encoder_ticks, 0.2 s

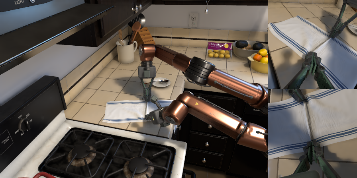R joints 126 49 108 77 67 100 24, 519 -686 23, 15 27 -95, 87 -49 0, 3. L joints 121 -21 -42 22 92 -54 -29, 598 -535 22, 1 -79 -61, -100 -2 0, 0. Torso joints 195. Camera 1023 226 719, -36 -78 -52, -89 45 -5
3483,2610,3273,2920,2810,3188,2319,3,3428,1810,1569,2293,3092,1439,1715,0,195

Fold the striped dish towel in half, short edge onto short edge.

3480,2610,3276,2921,2811,3186,2319,5,3429,1802,1586,2282,3075,1434,1710,0,195
